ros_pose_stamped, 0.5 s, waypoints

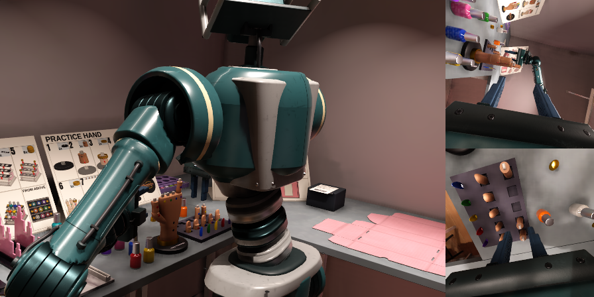R 433 -346 91, 0 0 -100, 100 2 0, 32. L 291 43 183, 38 -93 0, 0 0 100, 56. Base. Camera -479 772 527, 58 -79 -18, -79 -60 7
right_pose: {position: {x: 0.4328, y: -0.3465, z: 0.0910}, orientation: {x: -0.701, y: -0.714, z: 0.000, w: 0.002}}
right_gripper: {position: 0.0318}
left_pose: {position: {x: 0.2908, y: 0.0433, z: 0.1826}, orientation: {x: 0.694, y: 0.136, z: 0.136, w: 0.693}}
left_gripper: {position: 0.0561}
base: {forward: 0.0000, left: 0.0000, turn_left: 0.000}

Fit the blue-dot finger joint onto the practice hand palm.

right_pose: {position: {x: 0.4334, y: -0.3459, z: 0.0806}, orientation: {x: -0.701, y: -0.713, z: -0.001, w: 0.001}}
right_gripper: {position: 0.0278}
left_pose: {position: {x: 0.2906, y: 0.0432, z: 0.1828}, orientation: {x: 0.694, y: 0.136, z: 0.136, w: 0.693}}
